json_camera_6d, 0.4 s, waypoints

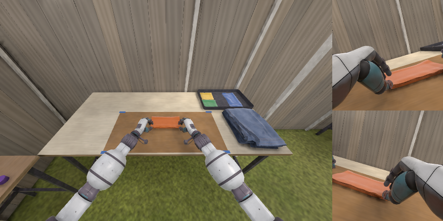R 117 124 899, -39 19 90, 0 -98 20, 14, tips 21 41 153, 30 75 154, 6 75 154. L -124 123 900, 38 19 90, 1 98 -21, 14, tips 21 -41 153, 30 -75 155, 6 -74 154. Base. Head 0 42. Camera 1549, 0 -74 -67
{"right": {"position": [0.117, 0.124, 0.899], "rotation": [-0.920, -0.077, -0.385, -0.003, -0.979, 0.205], "gripper": 0.014, "thumb": [0.021, 0.041, 0.153], "index": [0.030, 0.075, 0.154], "middle": [0.006, 0.075, 0.154]}, "left": {"position": [-0.124, 0.123, 0.900], "rotation": [0.923, -0.089, -0.374, 0.010, 0.978, -0.209], "gripper": 0.014, "thumb": [0.021, -0.041, 0.153], "index": [0.030, -0.075, 0.155], "middle": [0.006, -0.074, 0.154]}, "base": [0.000, 0.000, 0.000], "head": [-0.001, 0.732]}

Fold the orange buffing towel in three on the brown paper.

{"right": {"position": [0.125, 0.116, 0.863], "rotation": [-0.920, -0.077, -0.385, -0.004, -0.979, 0.205], "gripper": 0.013, "thumb": [0.021, 0.041, 0.153], "index": [0.030, 0.075, 0.154], "middle": [0.006, 0.076, 0.155]}, "left": {"position": [-0.131, 0.113, 0.863], "rotation": [0.923, -0.089, -0.375, 0.009, 0.978, -0.209], "gripper": 0.014, "thumb": [0.021, -0.040, 0.153], "index": [0.030, -0.075, 0.154], "middle": [0.006, -0.075, 0.154]}, "base": [0.000, 0.000, 0.000], "head": [-0.001, 0.731]}
